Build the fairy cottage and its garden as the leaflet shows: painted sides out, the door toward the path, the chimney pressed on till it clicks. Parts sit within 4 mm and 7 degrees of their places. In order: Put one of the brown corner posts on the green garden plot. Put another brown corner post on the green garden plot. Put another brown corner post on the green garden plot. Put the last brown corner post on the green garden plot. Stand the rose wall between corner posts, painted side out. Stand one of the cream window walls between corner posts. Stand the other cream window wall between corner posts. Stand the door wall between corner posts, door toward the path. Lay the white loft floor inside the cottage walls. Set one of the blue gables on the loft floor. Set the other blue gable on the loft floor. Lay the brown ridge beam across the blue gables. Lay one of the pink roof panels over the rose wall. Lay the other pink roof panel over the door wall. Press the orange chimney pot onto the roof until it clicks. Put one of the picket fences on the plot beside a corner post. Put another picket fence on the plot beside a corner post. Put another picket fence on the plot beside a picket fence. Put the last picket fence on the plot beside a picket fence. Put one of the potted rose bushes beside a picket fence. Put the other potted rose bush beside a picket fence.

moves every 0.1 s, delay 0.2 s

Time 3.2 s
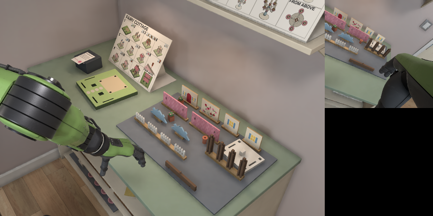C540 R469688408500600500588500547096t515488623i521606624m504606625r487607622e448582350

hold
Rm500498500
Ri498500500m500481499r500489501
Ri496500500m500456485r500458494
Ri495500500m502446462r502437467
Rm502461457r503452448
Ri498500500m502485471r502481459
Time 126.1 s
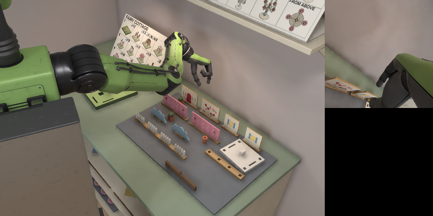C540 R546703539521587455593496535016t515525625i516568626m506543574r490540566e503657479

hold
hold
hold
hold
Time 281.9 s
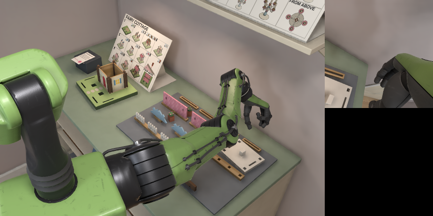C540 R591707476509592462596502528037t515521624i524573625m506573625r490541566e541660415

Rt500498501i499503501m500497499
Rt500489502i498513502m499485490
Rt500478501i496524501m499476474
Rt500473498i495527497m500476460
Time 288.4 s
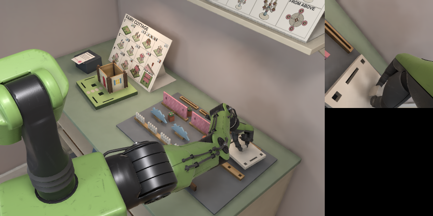C540 R585740479521593470583500556010t515530624i515563625m507545563r490543556e536674410

hold
R500499500
hold
R499495501
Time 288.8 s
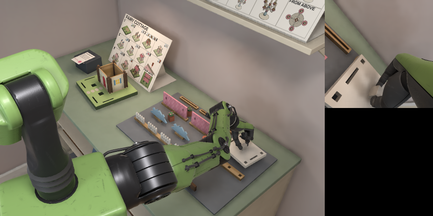C540 R585738479521593469583499555010t515530624i515563625m507545563r490543556e536674410

R497489503501501499500
R494479505501502498500
R491469506501502498500
R488460507502503497500
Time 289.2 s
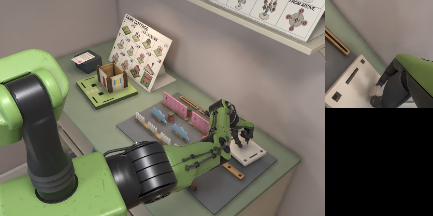C540 R584735480522593470584498555010t515530624i515563625m507545563r490543556e537673410

R485454505503503496500
R482451501502503496500
R480451497502503496500
R478453493502504496500
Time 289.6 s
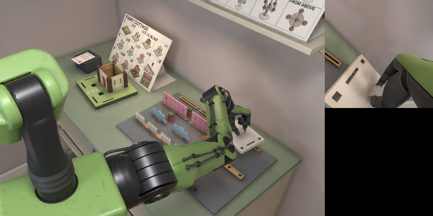C540 R579718482525593472585492551010t515530624i515563625m507545563r490543556e540672408

R477455490502504496500
R478460488502503497500
R481467487502502497500
R486475488501502498500
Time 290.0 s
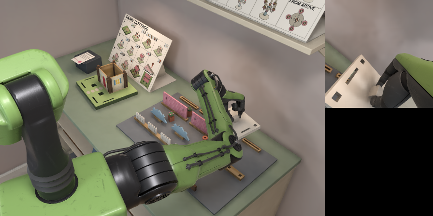C540 R570699479529592475587485547010t515530624i515563625m507545563r490543556e544669407

R490483490500502499500
R494490494500501499500
R497495497
hold
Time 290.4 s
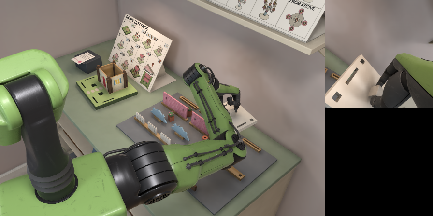C540 R564689475531592476588482544010t515530624i515563625m507545563r490543556e546667406

hold
hold
hold
hold
R500500500
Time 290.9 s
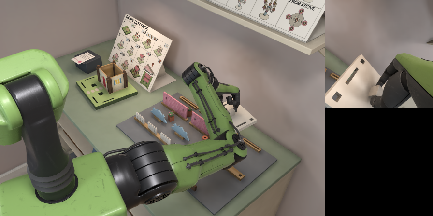C540 R564689475532592476588482544010t515530624i515563625m507545563r490543556e546667406

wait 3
R499497500
R499490500e500491500
R499482500e500482500
R500476499e500477500
R499475499e500477501
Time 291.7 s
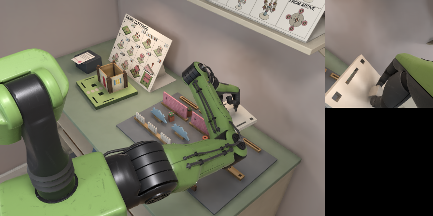C540 R564687475531592476588482545010t515530624i515563625m507545563r490543556e546666406

R500477500e500478500
R500484500e500482499
hold
hold
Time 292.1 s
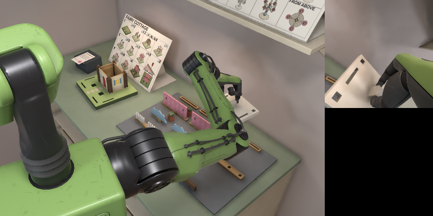C540 R564677475531592476588482544010t515530624i515563625m507545563r490543556e546656406

hold
hold
hold
hold
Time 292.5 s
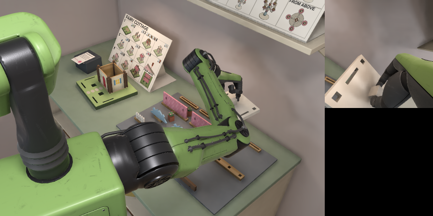C540 R564676475531592476588482544010t515530624i515563625m507545563r490543556e546654406

B505500502
B512500504
B521500507
B529500511
B537500514
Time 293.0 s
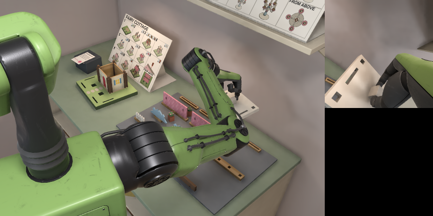C540 R563675476531592476587482545010t515530624i515563625m507545563r490543556e545654408

B544501516
B551501518
B556501520
R498500501 B561501521
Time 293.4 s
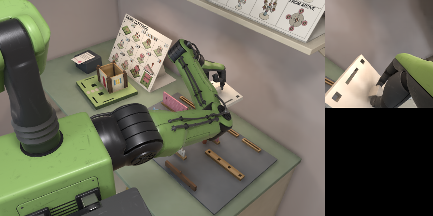C540 R550676494532592477586482548010t515530624i515563625m507545563r490543556e535654425

B566501524
R498499501 B569502524
B571502526
B572502525
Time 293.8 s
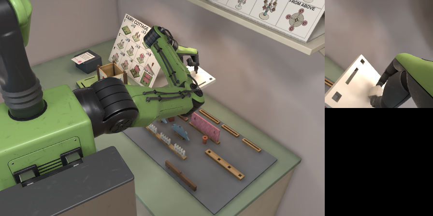C540 R527676522534592479583482553010t515530624i515563625m507545563r490543556e516654452

B572502524
B572502525
B570502524
B567501523
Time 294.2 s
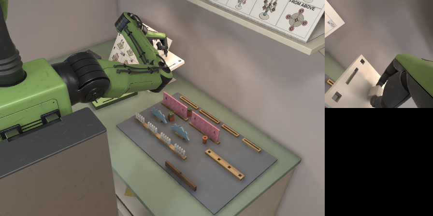C540 R496676554535592482578482560010t515530624i515563625m507545563r490543556e492654483

B563501522
B559501521
B553501520
B547501517
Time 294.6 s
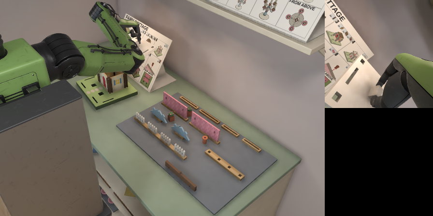C540 R466676581536592484574482565010t515530624i515563625m507545563r490543556e467654510

R501499498 B540501514
B533501511
B525500508
B516500505
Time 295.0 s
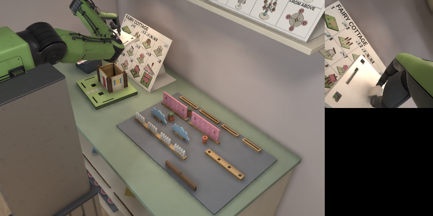C540 R443676600537592486570482569010t515530624i515563625m507545563r490543556e447654528

B508500503
hold
hold
hold
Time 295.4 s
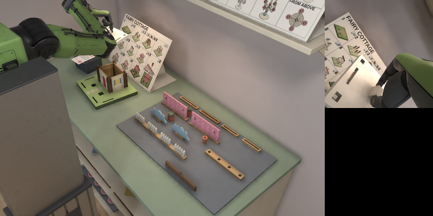C540 R435676606538592487569482570010t515530624i515563625m507545563r490543556e441654535

hold
hold
R500503500e500503500
R500509499e500510500
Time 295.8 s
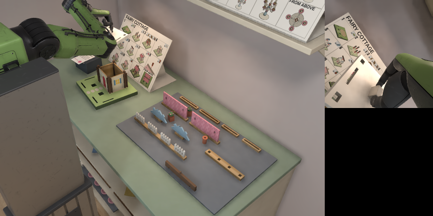C540 R435676606538592487569482570010t515530624i515563625m507545563r490543556e440654535

R500515499e500516500
R500516500e500518500
R500512500e500513500
hold
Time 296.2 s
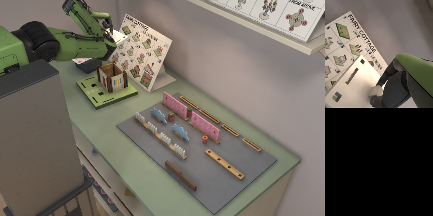C540 R435680606538592487569482570010t515530624i515563625m507545563r490543556e440658535

R500499499
hold
hold
hold
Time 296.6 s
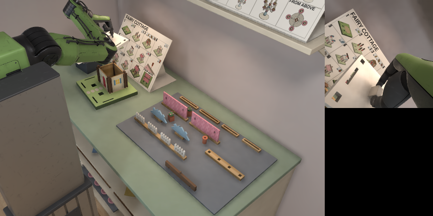C540 R435683606538592487569482570010t515530624i515563625m507545563r490543556e440661535

R500506501499502501500
R500513501499503502500
R500517502499504503500
R500519502498505504500
